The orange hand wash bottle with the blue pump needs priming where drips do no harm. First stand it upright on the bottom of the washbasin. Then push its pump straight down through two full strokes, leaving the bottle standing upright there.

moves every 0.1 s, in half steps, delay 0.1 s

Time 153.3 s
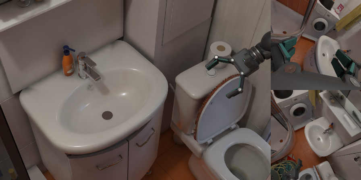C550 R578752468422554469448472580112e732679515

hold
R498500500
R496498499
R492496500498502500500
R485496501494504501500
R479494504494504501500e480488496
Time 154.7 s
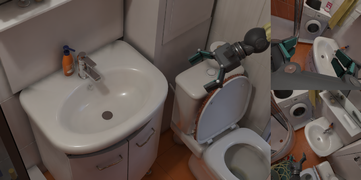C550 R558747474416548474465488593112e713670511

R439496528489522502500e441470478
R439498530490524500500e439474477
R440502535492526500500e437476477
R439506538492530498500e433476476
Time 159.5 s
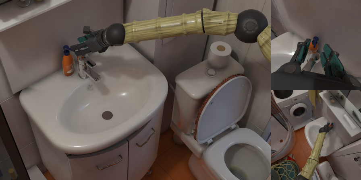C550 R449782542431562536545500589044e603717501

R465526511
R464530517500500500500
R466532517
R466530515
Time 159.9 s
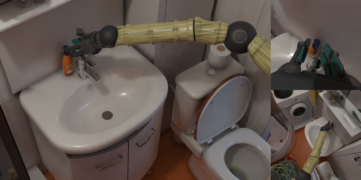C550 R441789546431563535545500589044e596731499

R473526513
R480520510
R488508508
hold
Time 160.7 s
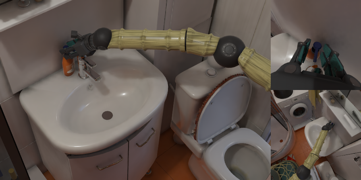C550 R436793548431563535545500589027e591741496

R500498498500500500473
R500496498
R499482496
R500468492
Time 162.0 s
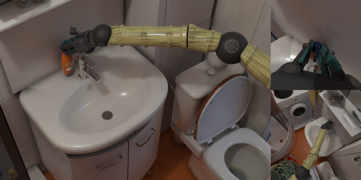C550 R436786545431563535545500589024e591736495

R500498449
R508496424500496500500e509440488
R515496407500494498500e512424480
R534500407500494498500e521410478
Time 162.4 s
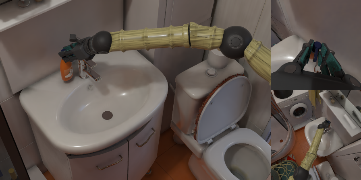C550 R437786530429562533542500591024e594724493

R551506412
R565512422500498500500
R573520431500498498500
R577534444500498498500e530434484
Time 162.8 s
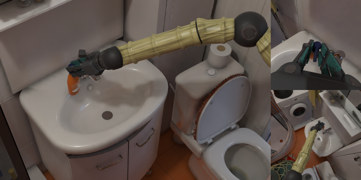C550 R451789512428562532540500592024e599702484

R577548455500498498500e531460508
R578562469
R573566480498498500500
R561568490
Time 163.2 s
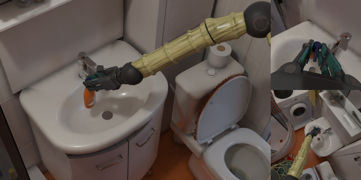C550 R467802504428562531539500592024e606697490

R548570504498498500500
R532566511500498500500
R523558515
R516544511
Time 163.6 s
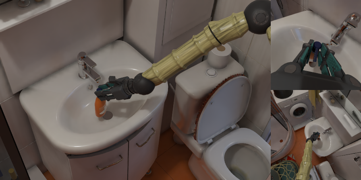C550 R476817506428563530538500592024e610707502

R509530506
R504524503
R500524500
R500524500
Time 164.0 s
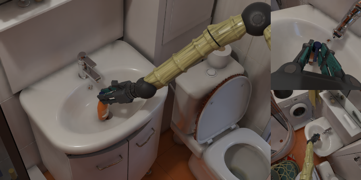C550 R477823507428563530538500592024e610711505

R500520500
R502512498
hold
hold
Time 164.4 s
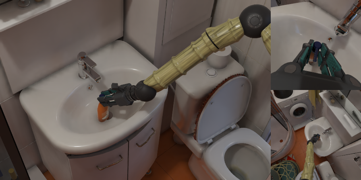C550 R477826507428562530539500592024e610715507

hold
R498502500500498500525
hold
R500500500
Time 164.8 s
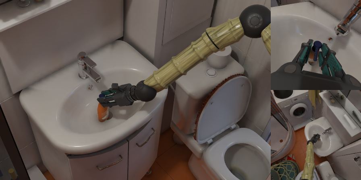C550 R477826507428562530538500593039e610716508

hold
R509492496
R522480490e513470495
R533466486499500496500e519450488
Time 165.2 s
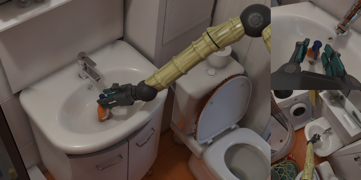C550 R479825506427562530538500593049e611713508

R542456482496500491500e521430476
R537462487495500487500e510420453
R522476494493502482500e487424426
R507486497492502478500e472436410
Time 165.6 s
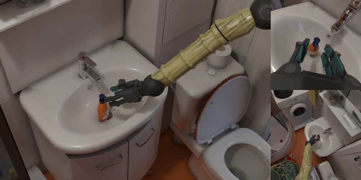C550 R486817504433569527538500593049e613698499

R500488500492500478500e471452421
R500488502493500482500e480472449
R500490502495500485500e494494489
R498494500493502484500e510520533
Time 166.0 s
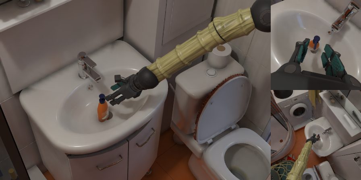C550 R486815504442578524538500593049e609691488

R498496502491502482500
R499492504490500478500
R500490502490500478500
R498494500493500484500
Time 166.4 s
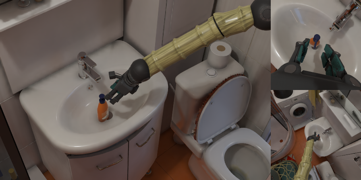C550 R486813504457588518538500592049e613700500

R498498498496500491500
R500498500
hold
hold
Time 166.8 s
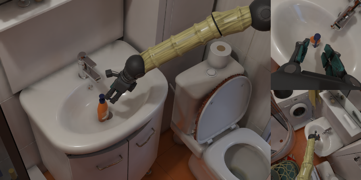C550 R486812504460590516538500592049e613703502

hold
R482500507500500500460
R462498515500500500460
R447498520500500500460
R443498521500500500479
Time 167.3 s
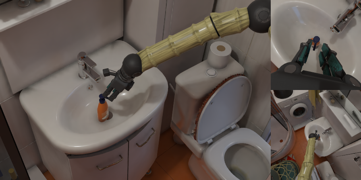C550 R480812506461590516538500592009e609709503

R449500518
R458506514
R476514509502500502500
R491522504
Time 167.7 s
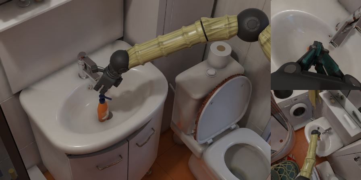C550 R470813510461591516538500592000e603717502

R500526500
R500528498
R500526498
R500526498
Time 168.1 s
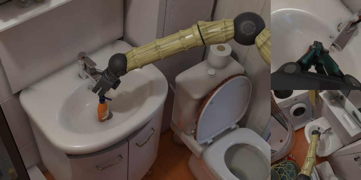C550 R469819511460590516538500592000e602720502

R500520500
Re495502495
hold
hold
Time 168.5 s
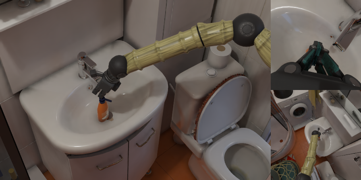C550 R469820511460590517538500592000e602720501

hold
hold
hold
hold
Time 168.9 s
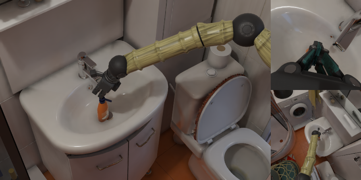C550 R469820511460590517538500592000e602720501

hold
hold
hold
R500500498
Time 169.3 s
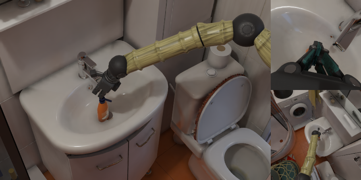C550 R469820511460590517538500592000e602720501

R500488498
R500476500
R500474500
R498482500
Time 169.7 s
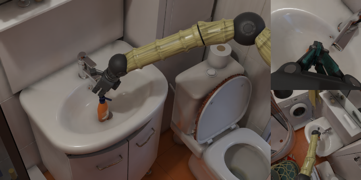C550 R469816511460590517538500592000e603718501

R500490500
R500498500
R500504500
R500516500
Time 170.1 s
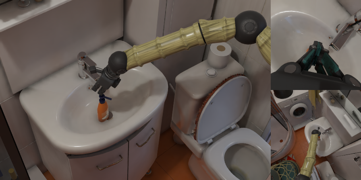C550 R469815511460590516538500592000e603718501

R500524500
R500526498
R500526498
R500522500
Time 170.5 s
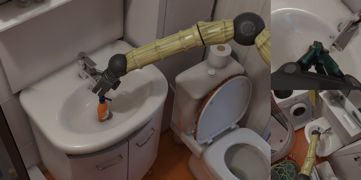C550 R469819511460590517538500592000e602720501

R500518500
hold
R500516500
hold
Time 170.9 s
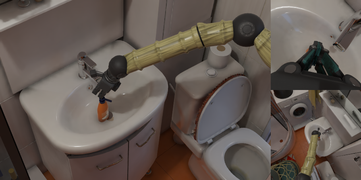C550 R469820511460590517538500592000e602720501

hold
hold
hold
hold
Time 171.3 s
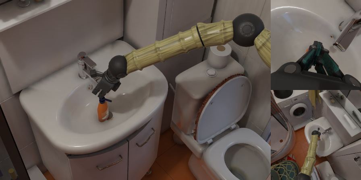C550 R469820511460590517538500592000e602720501

hold
hold
R500498500
R500478500
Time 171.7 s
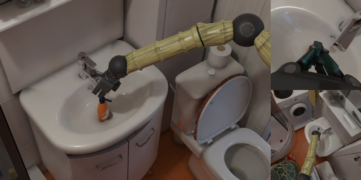C550 R469820511460590517538500592000e602720501

R500462500
R502454498500500500540
R511454494500500500540e515464497
R525454487500500500540e525452499
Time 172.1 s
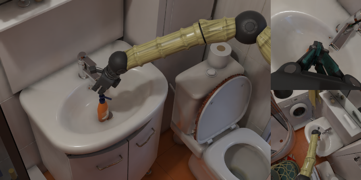C550 R470812510460590516538500592008e605714501

R550452478500500500540e540436502
R570454469500500500540e555422503
R576454467500500500540e557422500
R572456466500500498537e556430497
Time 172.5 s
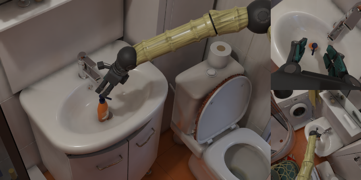C550 R482802505459590517538500592084e615698501

R557468473e543450499
R538480483e531468500
R518492493e514486501
R505498497e504498501
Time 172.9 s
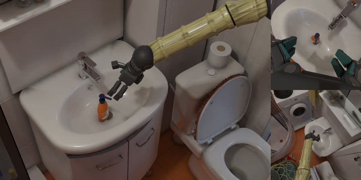C550 R493795500460590517538499592112e622690501

Re502502502
hold
hold
hold
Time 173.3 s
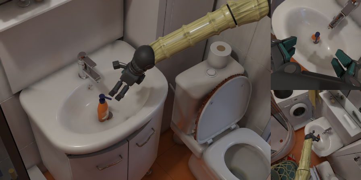C550 R493795500460590517538500592112e622690501

R500500500
hold
hold
hold
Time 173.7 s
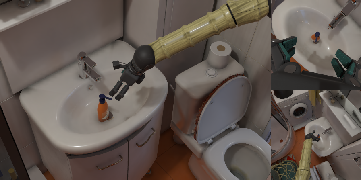C550 R493795500460590517538500592112e622690501

hold
hold
hold
hold
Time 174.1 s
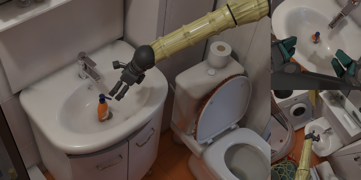C550 R493795500460590517538500592112e622690501

hold
hold
hold
hold
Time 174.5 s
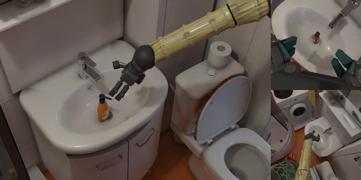C550 R493795500460590517538500592112e622690501

done
